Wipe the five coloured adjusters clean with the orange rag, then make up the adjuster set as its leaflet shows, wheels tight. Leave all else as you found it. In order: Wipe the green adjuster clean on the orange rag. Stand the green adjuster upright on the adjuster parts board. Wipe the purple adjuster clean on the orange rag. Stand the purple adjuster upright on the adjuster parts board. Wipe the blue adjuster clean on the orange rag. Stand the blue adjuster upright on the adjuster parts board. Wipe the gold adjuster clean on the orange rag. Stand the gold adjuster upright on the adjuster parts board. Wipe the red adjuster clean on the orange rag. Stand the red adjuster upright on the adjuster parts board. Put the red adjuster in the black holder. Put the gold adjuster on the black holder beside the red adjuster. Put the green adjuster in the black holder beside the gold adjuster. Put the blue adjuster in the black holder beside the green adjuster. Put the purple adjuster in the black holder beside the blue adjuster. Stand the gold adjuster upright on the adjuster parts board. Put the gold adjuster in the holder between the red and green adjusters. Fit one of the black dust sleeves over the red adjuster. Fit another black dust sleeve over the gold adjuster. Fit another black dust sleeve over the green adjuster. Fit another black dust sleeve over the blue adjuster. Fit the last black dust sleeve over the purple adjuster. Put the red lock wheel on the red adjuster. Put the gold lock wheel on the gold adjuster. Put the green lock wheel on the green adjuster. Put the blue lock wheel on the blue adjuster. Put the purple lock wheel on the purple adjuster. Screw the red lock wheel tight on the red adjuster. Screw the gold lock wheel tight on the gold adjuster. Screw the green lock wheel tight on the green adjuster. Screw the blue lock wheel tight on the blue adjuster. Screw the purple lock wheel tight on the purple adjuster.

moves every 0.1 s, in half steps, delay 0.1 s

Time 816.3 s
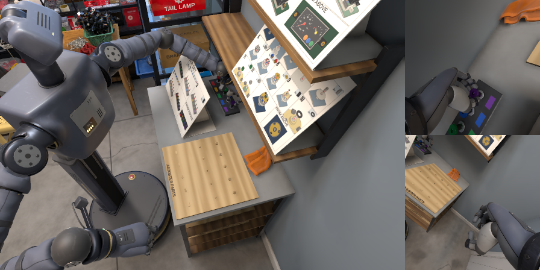C554 R451687290500600501592500538011t517528607i517566608m506543574r490540566l479539560e359666255 L534758489486599504405486527019t515470624i524437625m506435625r490460558l479460553e448673510

L498500499500572500500t500492498l500499499
L499500497500578500500t500492498i499504499m500504499r500499499l500499499
L499500497500586500500t500493498m500503499
L499500497500592500500t500494498i499503499r499499499
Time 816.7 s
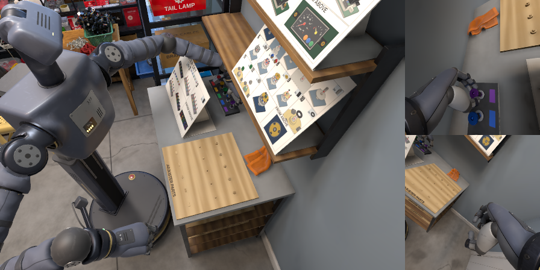C554 R451687290500600500592500538011t517528607i517566608m506543574r490540566l479539560e359666255 L534758489490599511435485574019t515471624i524437625m506435625r490458557l478458551e452679504

L498500499500598500500r499499499
L498500499500594500500
L498498499500560500500t500491498i499504499m500504499r500499500
L498498499t500489497i499505498m500505498
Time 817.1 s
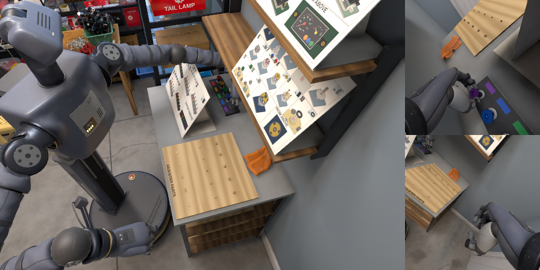C554 R451687290500600500592500538011t517528607i517566608m506543574r490540566l479539560e359666255 L534758489498599513488487598020t515471624i524437625m506435625r490458556l478458551e464682490

L497500501502504501500t500488497i499506498m500506498
hold
Lt500488497
hold
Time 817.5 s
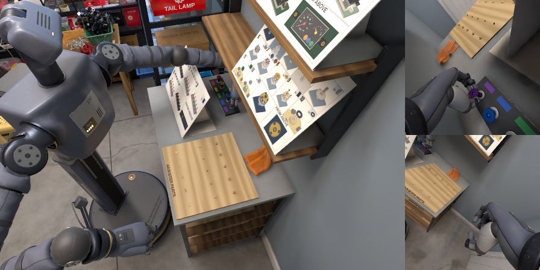C554 R451687290500600500592500539011t517528607i517566608m506543574r490540566l479539560e359666255 L534758489498599514490486599019t515470624i524437625m506436625r490457556l478458551e464682490

Lt500491498i499505499m500505498
L499500502500494500500t500497500i500502500m500502500
L501500503500482500500t500501500i500499500m500499500
L501496503500452500500t500502500i500498500m500498500e459490553
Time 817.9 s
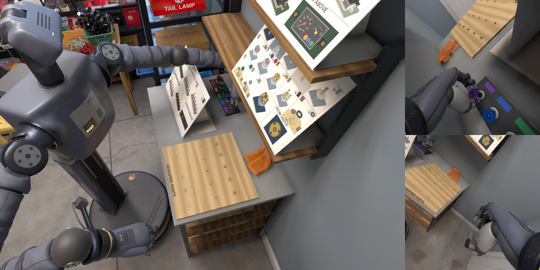C554 R451687290500600501592500539011t517528607i517566608m506543574r490540566l479539560e359666255 L534758489497599514484486598021t515472624i524437625m506435625r490457556l478458551e463682491

L503490503500420500500t500503500i500497500m500497500
L499488502500406500500
L499488502501406498500i500498500
L500492500501414498500i500498500m500499500r500501502l501502502
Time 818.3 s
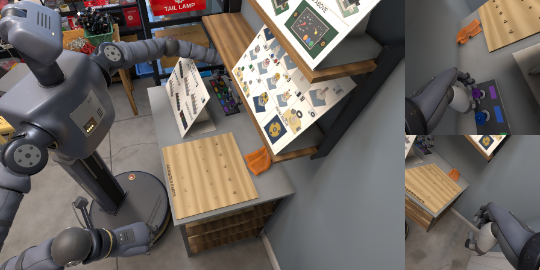C554 R451687290500600500592500539011t517528607i517566608m506543574r490540566l479539560e359666255 L534756489489599511430485570026t515474624i524434625m506432625r490457556l478458551e451677506

L502496501499422497500i500498500m500499500r500502506l501503503
L502500501498426499500t500501500i500498500l500502505
L501500503498428499500r500501503
L502500501498426499500m501499500r500500502l500500503
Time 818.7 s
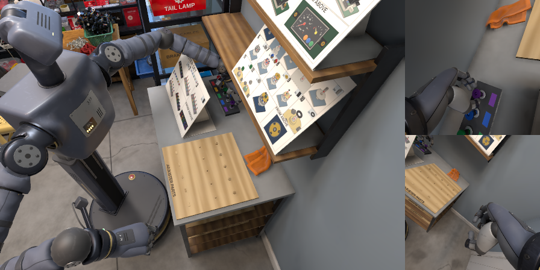C554 R451687290500600501592500538011t517528607i517566608m506543574r490540566l479539560e359666255 L534756489486599503404486523028t514475624i524431625m506431625r490459562l478461556e447672511

L500500500500424500500r500500502
L500500500500418500500l501500502e502514494
L501500503500406500500r500500502
L499500504500396500500r500500502l500500502
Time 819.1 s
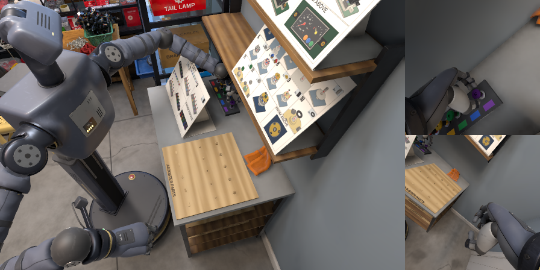C554 R451687290500600500592500538011t517528607i517566608m506543574r490540566l479539560e359666255 L534756489487599494408485464029t514475624i524431625m507430625r490459564l479461558e447674510

L500498504502390501500
L499502502502390501500l500500501
L497506501500390500500
L496510500499390502500
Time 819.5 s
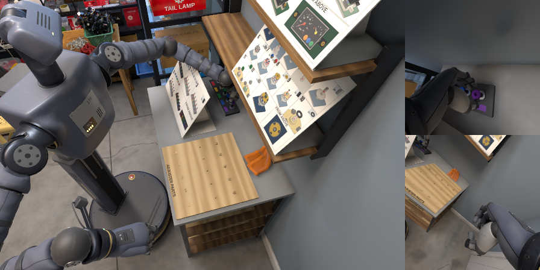C554 R451687290500600500592500538011t517528607i517566608m506543574r490540566l479539560e359666255 L535756490495599487461486409029t514475624i524431625m507430625r490459566l478461559e454682501

L496512500499390502500
L496512499501406503500
L496508499501446503500
hold
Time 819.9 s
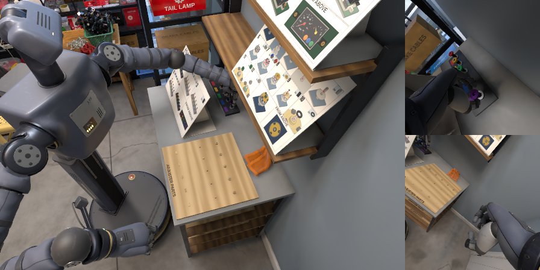C554 R451687290500600500592500538011t517528607i517566608m506543574r490540566l479539560e359666255 L535758490504599486522486404029t514475624i524431625m507431625r490459566l478461559e462688489

hold
hold
hold
L501500498500504500500t501495500i500504500m500505500
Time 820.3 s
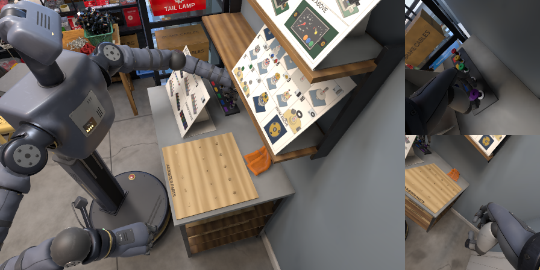C554 R451687290500600500592500538011t517528607i517566608m506543574r490540566l479539560e359666255 L534758490503599486523486404029t514475624i524431625m507431625r490459566l478461559e462688489

L501500498500514500500
L502500501500550500500i500504500
L502500501500588500500t501494498i499502499m499503498
L502500501500606500500t501487496i499505498m499506497r500500497l501500497
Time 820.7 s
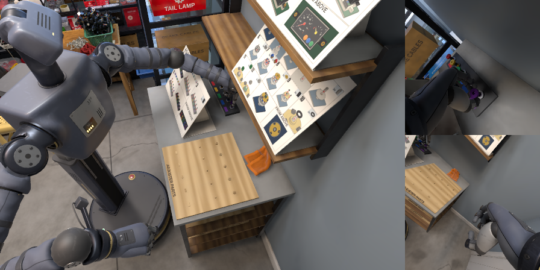C554 R451687290500600501592500539011t517528607i517566608m506543574r490540566l479539560e359666255 L535758490498599486489486402022t516472624i524435625m506435625r490459566l478461559e458686495

L503500499498608499500t501484495i499506498m499507497e458464561
L503498499498608499500t500483495i499508498m500508497r500500497
L501498496500608500500t500480493i499509497m500510496r500500497l501499497
L501498496500606500500
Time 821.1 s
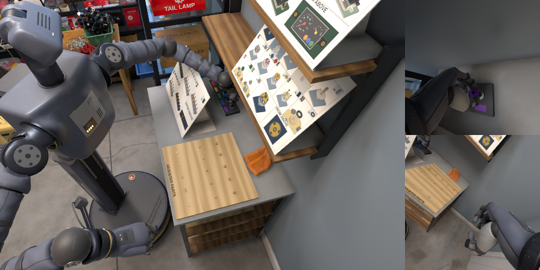C554 R451687290500600501592500539011t517528607i517566608m506543574r490540566l479539560e359666255 L534758490488599492422486439018t515469623i524436625m506435625r490459562l479461556e449679506

L501498496498602499500t501482494i498510497r500500497
L501498498498592499500i498509498r500499497l500500498e490474515
L501498498498582499500t501484495m500509497l500500498
L501498498498574499500t501485495i499508498r500499497l500500498
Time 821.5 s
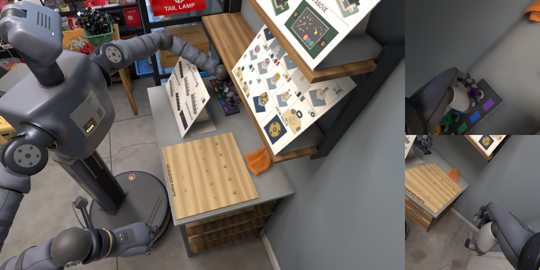C554 R451687290500600501592500538011t517528607i517566608m506543574r490540566l479539560e359666255 L534758489485599501401485502018t515469623i523436625m506435625r490459558l479460553e447674510

L501498498498570499500t500487496i499507498m500508497l500499498
L500500500498570499500t500488496
L498500499498572499500t500489497i499506498m500507498r499499499
L499498497500578500500t500490497m500506498l500499500
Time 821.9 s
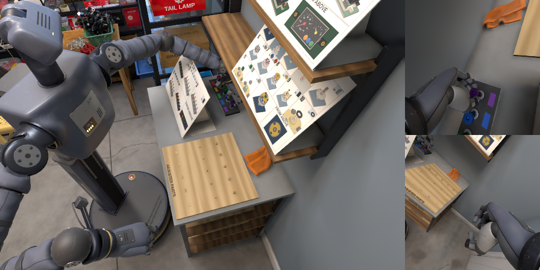C554 R451687290500600500592500538011t517528607i517566608m506543574r490540566l479539560e359666255 L534758489488599507415486551019t515469624i524436625m506435625r490458556l479459551e448677508

L499500497500586500500t500489497
L499500497501594498500t500490497i499504499r500499499
L498500499501598498500t500489497i499505499
L498500499500592500500
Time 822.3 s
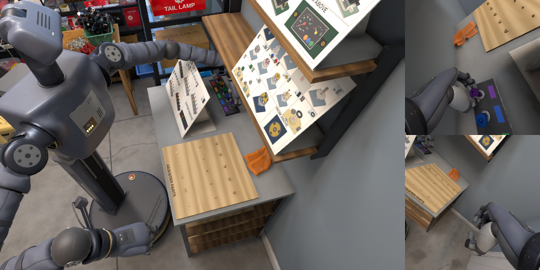C554 R451687290500600500592500538011t517528607i517566608m506543574r490540566l479539560e359666255 L534758489495599513464486592019t515470624i524436625m506435625r490457556l478458551e457683497

L498498499500560500500t500488497
hold
Lt500491498i499504499m500505498
L499500502502500501500t499494499i499503499m501504499
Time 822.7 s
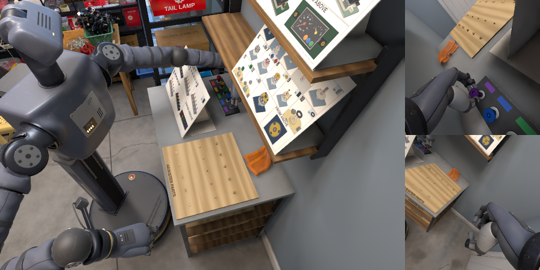C554 R451687290500600500592500539011t517528607i517566608m506543574r490540566l479539560e359666255 L534758489499599513490487599019t514470624i524436625m506435625r490457556l478458551e464683490

L500500500
hold
Li500502500m500503499
L499500502500498500500t500496499i500501500m500502499
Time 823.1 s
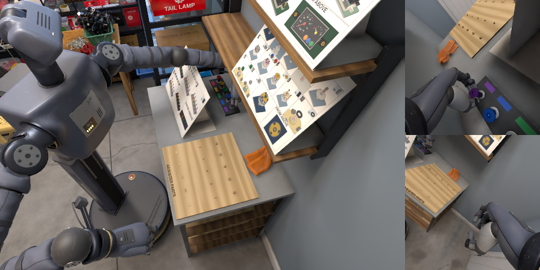C554 R451687290500600501592500539011t517528607i517566608m506543574r490540566l479539560e359666255 L534758489499599514490486599020t514471624i523436625m507435625r490457556l478458551e464683490

L499500502500492500500t500499500i500501500m500501500
L501500503500474500500t500501500i500499500m500499500
L502494501500440500500t500503500i500497500m500498500e450490565
L501490503500414500500t500503500i500496500m500496500
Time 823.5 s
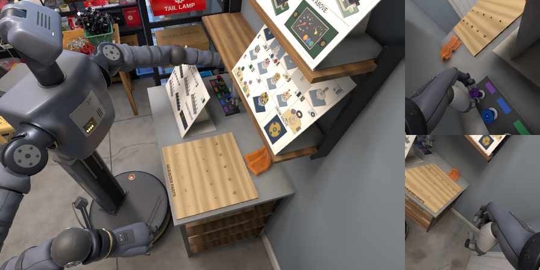C554 R451687290500600501592500538011t517528607i517566608m506543574r490540566l479539560e359666255 L535758489495599514468486594023t514472624i524434625m507433625r490457556l478458551e459682496

L499488502500408500500t500503500
L500488500498410499500t501502500i500499500m500498500r500501502l500501502
L501494498498416499500r500502506l500501503
L503498499501422498500t501501500i500499500r500501504l501503504
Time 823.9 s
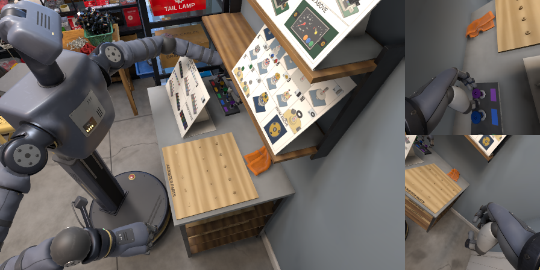C554 R451687290500600501592500539011t517528607i517566608m506543574r490540566l479539560e359666255 L534756489488599508418486555029t514475624i524432625m507430625r490458558l478459553e448676508

L502500501500426500500r500503504l501501505
L501498503498428499500r500502504
L499500502498424499500l500500503
L499500502500420500500
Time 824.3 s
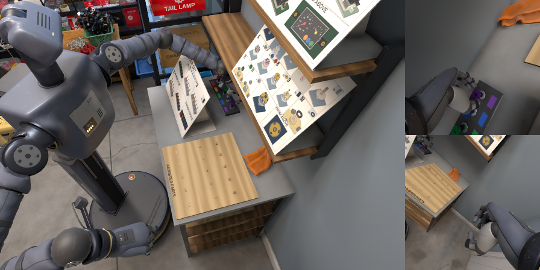C554 R451687290500600500592500538011t517528607i517566608m506543574r490540566l479539560e359666255 L534756489486599501401486505030t515476624i524431625m507430625r490461564l479461558e446673511

L501502503500414500500r500500502l500500502
L501506503500404500500
L501510503500396500500r500499501
L499512502502392501500r500499501
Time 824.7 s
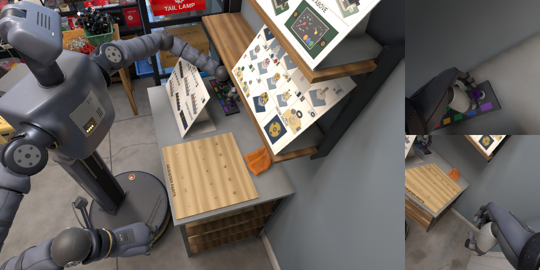C554 R451687290500600500592500539011t517528607i517566608m506543574r490540566l479539560e359666255 L535757489489599491420486442030t515476624i524431625m507430625r490461565l478461560e449677507

L497510501502410501500
L498506499502452501500
hold
L497500501500498500500
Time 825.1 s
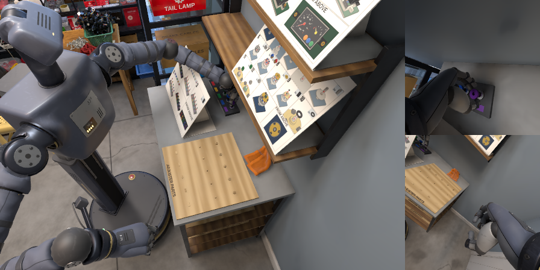C554 R451687290500600501592500538011t517528607i517566608m506543574r490540566l479539560e359666255 L535758489493599488450486415030t515476624i524431625m507430625r490460566l478461560e453682502

hold
hold
L500500500499504502500t500495500i500504500m500505500
L503500499499514502500
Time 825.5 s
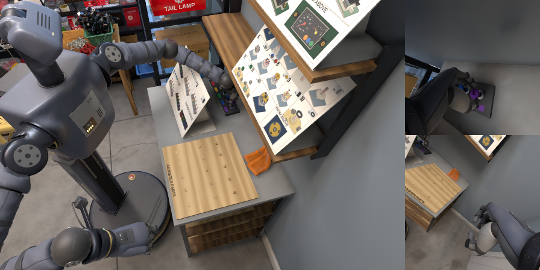C554 R451687290500600500592500539011t517528607i517566608m506543574r490540566l479539560e359666255 L534758490493599488449486415028t515475624i524431625m507431625r490460566l478461560e453682502

L503500499500550500500i500505500m500505500
L501502498500588500500t501495499i500502500m500503499
L499500497500606500500t501486496i499505498m499506497r500500497l501500498
L499500497498608499500t502480493i499508497m499509496
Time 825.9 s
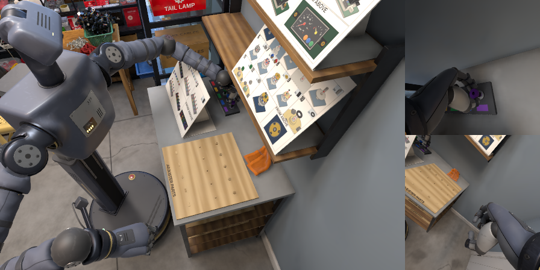C554 R451687290500600501592500539011t517528607i517566608m506543574r490540566l479539560e359666255 L534758489487599494413485453021t516471624i524435625m506435625r490460566l479461559e448678508

L501498498498596499500t501484495i499507498m499508497r500500497l501500497e489474517
L501498498499582497500t500485495i499507498m500509497r500500497
L501498498499574497500r500500497l501500498
L501498498500570500500t500486496r500500497l500500498
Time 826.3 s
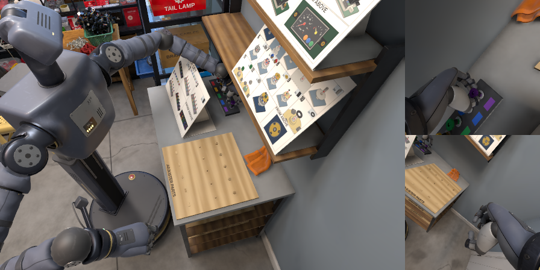C554 R451687290500600501592500538011t517528607i517566608m506543574r490540566l479539560e359666255 L534758489486599502402486514019t516469624i523436625m506435625r490460562l479460556e447675510

L501498498500572500500m500508497r500500497l500500498
L501500498498574499500t499487496l500500498
L499500497498578499500i499506498r500499497l500499498
L497500497500586500500t499488497i499506499l500499498
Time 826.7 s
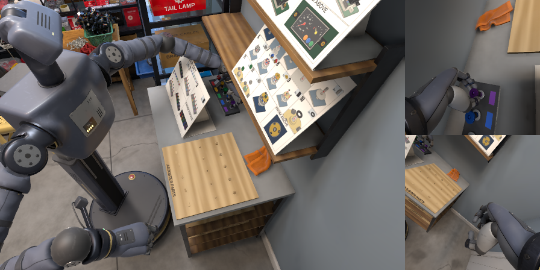C554 R451687290500600500592500538011t517528607i517566608m506543574r490540566l479539560e359666255 L534758489489599508423486562019t515470624i523436625m506435625r490460559l479460554e449679506

L499500497501594498500i499505499m500507497l500499498
L498500499501596498500r500499499
L498500499500592500500t500489497i500504499l500499499
L498500499502562501500t500490497m500506498r499499499l500499499
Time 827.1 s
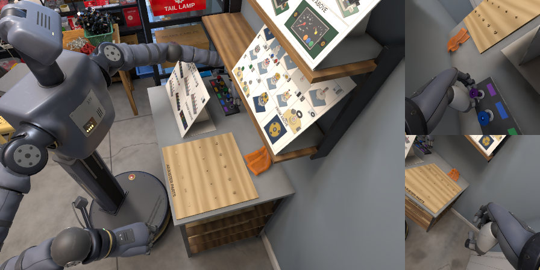C554 R451687290500600500592500538011t517528607i517566608m506543574r490540566l479539560e359666255 L534758489497599513478487597019t514470624i523436625m506435625r490459557l478459552e461683493

L498500499502526501500i500503499r499499499
L497500501t500493498i500502499m500505498r499499499
Lt500494499i500501500m500504499r500499500
hold
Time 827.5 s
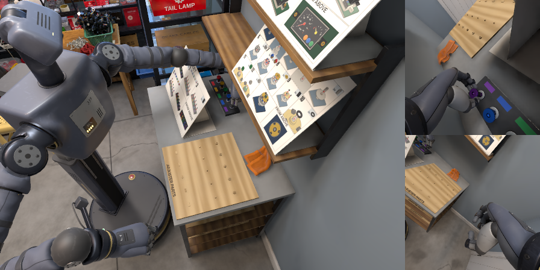C554 R451687290500600500592500539011t517528607i517566608m506543574r490540566l479539560e359666255 L534758489499599514490486599020t514471624i524436625m507435625r490458556l478458551e464683490

Lt500493498
Lt500495499m499503499
L500500500500494500500t500499500i500501500m500501500
L499498502500480500500t500501500i500499500m500499500
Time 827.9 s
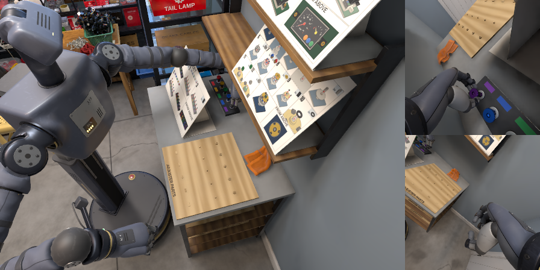C554 R451687290500600501592500538011t517528607i517566608m506543574r490540566l479539560e359666255 L534758489498599514488486598021t514471624i524436625m506434626r490457556l478458551e464683490

L501494503500448500500t500502500i500497500m500498500e455492558
L501490503500418500500t500503500i500496500m500497500
L499488502500406500500
L502488501498408499500t500502500r500501502l500501501
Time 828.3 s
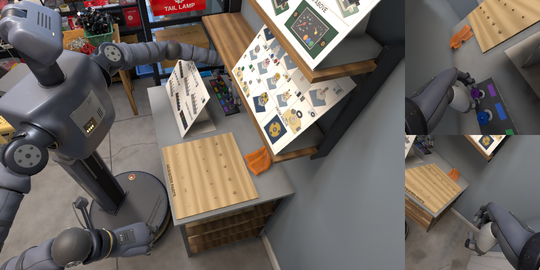C554 R451687290500600501592500539011t517528607i517566608m506543574r490540566l479539560e359666255 L534757489491599512442485580027t514474624i524432625m507431626r490457556l478458551e453680503

L503492499499414497500r500502504l500500503
L502498501501422498500t501501500i500499500r500501503l500501504
L502500501500426500500r500501506l501503504
L502500501498426499500l501502505
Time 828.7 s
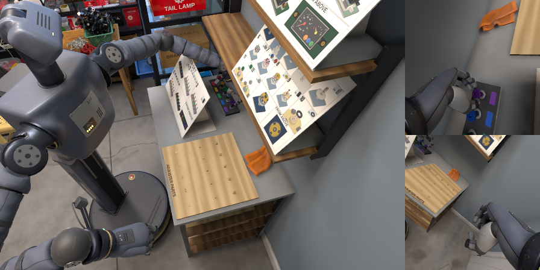C554 R451687290500600501592500538011t517528607i517566608m506543574r490540566l479539560e359666255 L534756489486599506407485534029t515475624i524431625m507431626r490459561l478460555e447675510

L500500500498424499500r500501504
L499498502500422500500r500500502
L501500503500416500500r500500502l500500502
L501504503500406500500
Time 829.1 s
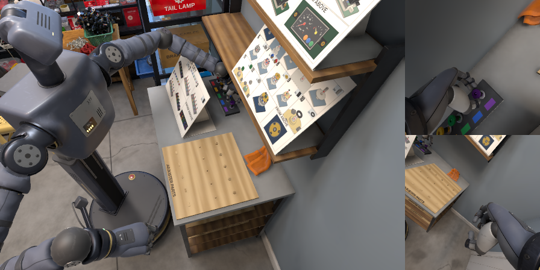C554 R451687290500600500592500538011t517528607i517566608m506543574r490540566l479539560e359666255 L534756489486599497403486478029t515475624i524431625m507431626r490460565l478461559e447674510

L499508502500398500500
L499512502500392500500
L497512503502404501500
L497508501502442501500
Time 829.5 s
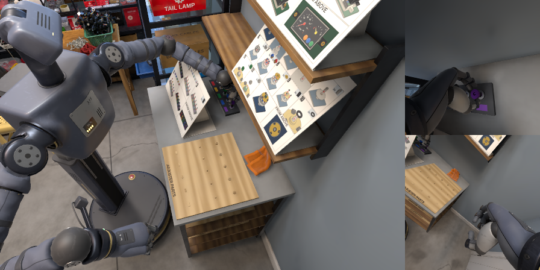C554 R451687290500600500592500538011t517528607i517566608m506543574r490540566l479539560e359666255 L535758490492599488443486419029t515475624i524431625m507431626r490460566l478461560e452681504

hold
hold
hold
hold
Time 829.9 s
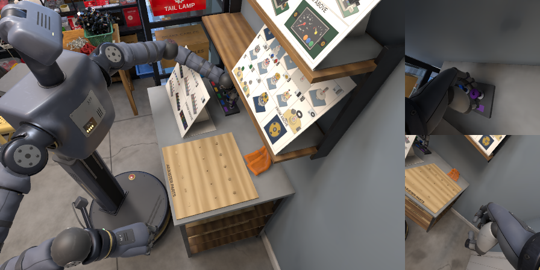C554 R451687290500600500592500539011t517528607i517566608m506543574r490540566l479539560e359666255 L534758490493599488450486414029t515475624i524431625m507431626r490460566l478461560e453682502

hold
hold
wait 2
L500500500500504500500t500495500i500505500m500505499
L500500500500514500500
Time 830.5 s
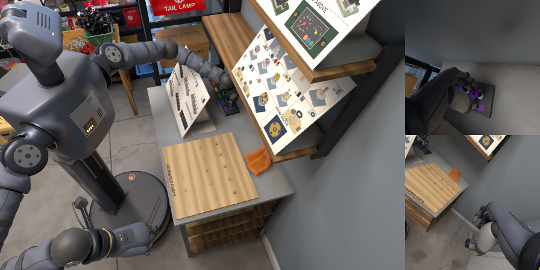C554 R451687290500600500592500538011t517528607i517566608m506543574r490540566l479539560e359666255 L534758490493599488450486415029t515475624i524431625m507431626r490460566l478461560e453682502

L500502500500550500500t500499500i499500500m500501500
L501500498500588500500t500493498i499503499m499504499r500500499l501500499
L501500498500606500500t501485495i499506498m499507497r500500497l501500497
L501498498498608499500t502480493i499510497m499510496e481466527
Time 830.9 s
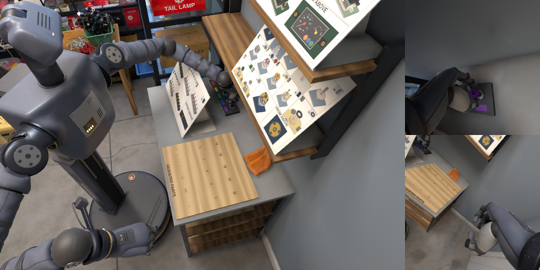C554 R451687290500600501592500539011t517528607i517566608m506543574r490540566l479539560e359666255 L534758489488599493418486445021t515471624i523434625m506435625r490460565l479461559e448678508

L501500498498596499500t501482494r500500497l501500497
L501498498498584499500i498510497m500510496r500500497l501500497
L500498496498576499500
L499498497501572498500m500509497r500500497l500500498
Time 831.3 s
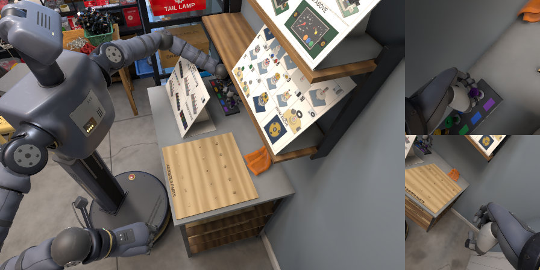C554 R451687290500600501592500539011t517528607i517566608m506543574r490540566l479539560e359666255 L534758489485599501401485508018t516469623i523435625m506436625r490460561l479461555e447675510

L499500497501572498500t501484495i499509498r500499497l500500498
L499500497500574500500
L499500497500580500500t500486496i499508498m500508497r500499498l500499498
L498500499500588500500t500487496i499507498m501507497r500499498
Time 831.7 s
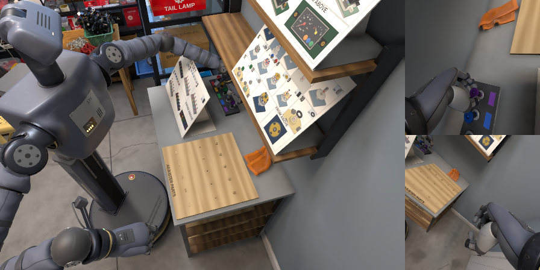C554 R451687290500600500592500538011t517528607i517566608m506543574r490540566l479539560e359666255 L534758489488599508419486557018t516469623i524435625m505436625r490459558l479461553e449679506

L498500499500594500500t500489497i499506498m501506498
L498500499500596500500r499499499l500499499
L498500499500590500500t499490497r499499499
L496500499500558500500i499505499m500505498l500499499
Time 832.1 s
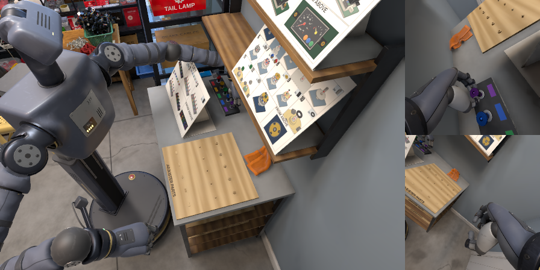C554 R451687290500600500592500538011t517528607i517566608m506543574r490540566l479539560e359666255 L534758489496599513473487595019t516470624i524436625m506436625r490458557l478459552e462683493

L498498499502522501500r500499499
hold
L499500502
hold
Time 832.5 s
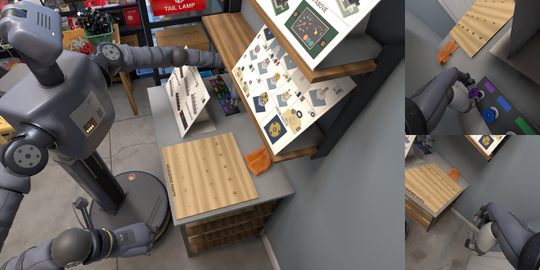C554 R451687290500600500592500539011t517528607i517566608m506543574r490540566l479539560e359666255 L534758489499599514489486599019t515470624i524436625m507435625r490457556l478459551e464683490

hold
L500500500500494500500t501492498i499504499m500505498
L500500500500484500500t500497500i500501500m500502500
L501496503500450500500t500501500i500499500m500499500e456492554
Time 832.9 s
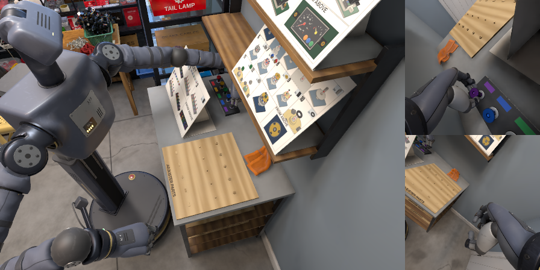C554 R451687290500600501592500538011t517528607i517566608m506543574r490540566l479539560e359666255 L534758489498599514486486598019t515470624i524435625m507435625r490457556l478459551e463683491

L503490503500418500500t500502500i500498500m500498500
L501488503500404500500t500503500i500497500m500497500
L500488500500406500500m500498500
L500492500499414497500m500498500r500501502l500501501
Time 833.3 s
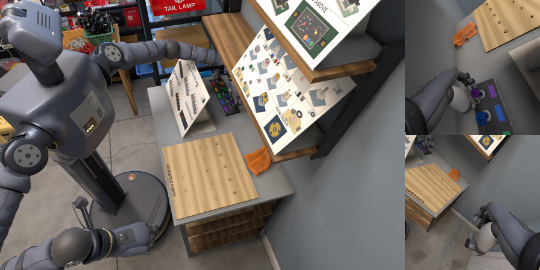C554 R451687290500600501592500539011t517528607i517566608m506543574r490540566l479539560e359666255 L534757489490599511435485575025t514473624i524433625m507433625r490457556l478459551e450679506

L503496499499420497500t500501500i500499500r500503503l501502503
L502500501498426499500t500502500i500499500m500499500r500502506l501502505
L502500501500428500500r500501504
L499502502500426500500r500500503
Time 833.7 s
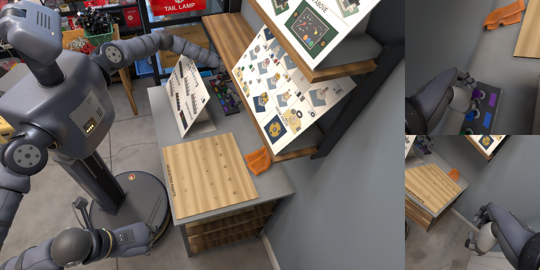C554 R451687290500600501592500538011t517528607i517566608m506543574r490540566l479539560e359666255 L534756489486599504405486528028t514475624i524431625m507431625r490460560l479461555e446674510

L499504502500422500500t501501500r500500502l500499503
L499508502500416500500r500500502e501524492
L500512500500404500500r500500502l500500503e507540481
L499512504500416500500r500500502e510538478
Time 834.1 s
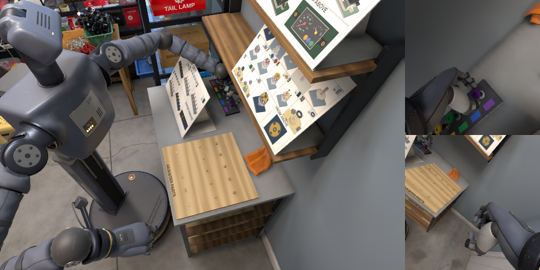C554 R451687290500600500592500539011t517528607i517566608m506543574r490540566l479539560e359666255 L534757489486599496406486470030t515476624i524431625m507431625r490460563l478460558e447678509

L501506503501454498500r500500502e510520485
L501502503502484501500r500500502
hold
L498500499500500500500
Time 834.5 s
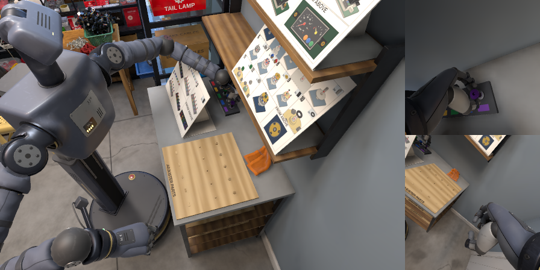C554 R451687290500600501592500538011t517528607i517566608m506543574r490540566l479539560e359666255 L535758490489599492419486443030t515476624i524431625m507431625r490460566l478461559e448681507

hold
hold
hold
Le510482502
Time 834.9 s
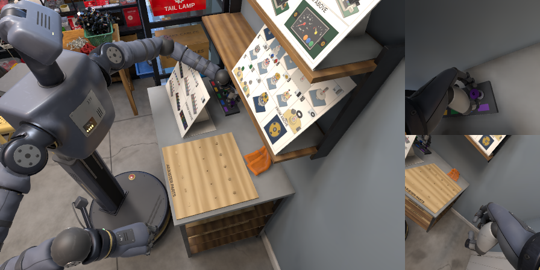C554 R451687290500600500592500539011t517528607i517566608m506543574r490540566l479539560e359666255 L534758489489599492419486443030t515476624i524431625m507431625r490460566l478461559e448680507

hold
Le512476502
Le513476500
Le513474500
